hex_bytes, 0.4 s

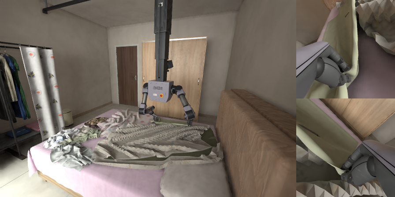R 580 811 1608, 0 100 0, 19 0 98, 0, tips 11 42 124, 21 51 126, 5 54 125, -11 52 123, -29 53 110. L 129 858 1834, 0 100 0, -100 0 -4, 0, tips 12 -39 125, 21 -53 126, 5 -55 127, -11 -52 123, -29 -53 110. Base. Camera 1380, 0 25 97, 100 -1 0

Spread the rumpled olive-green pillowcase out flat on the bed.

7FA7FF80280080080084A7F565384881D94E8088008F48107F38B77EF7D98B27F18008008008008008008477F69A684782369B8188006FD8007F374A7EF7D974E7F0800800800
